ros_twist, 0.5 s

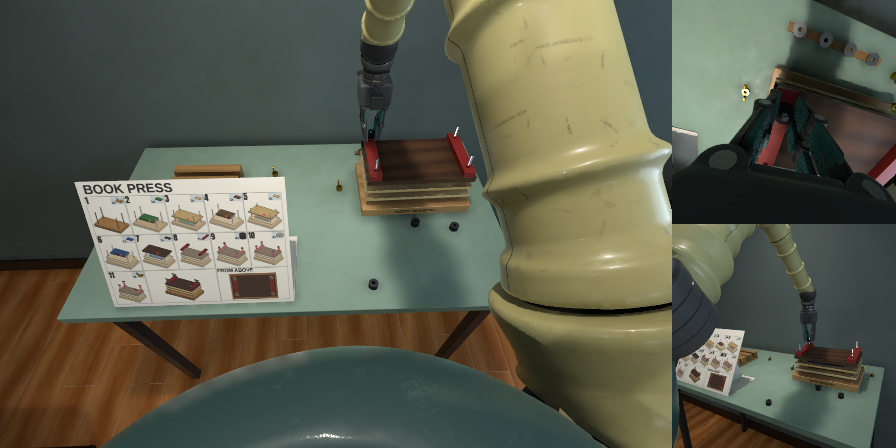R 833 -301 181, 1 -1 -100, -19 -98 1, 20. Head -14 52. Camera 123 -19 723, 60 -15 -78, -25 -97 0

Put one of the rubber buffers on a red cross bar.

twist: {linear: {x: 0.002, y: -0.001, z: -0.020}, angular: {x: 0.00, y: 0.00, z: 0.00}}
gripper: {position: 0.000}
head: {pan: 0.00, tilt: 0.00}
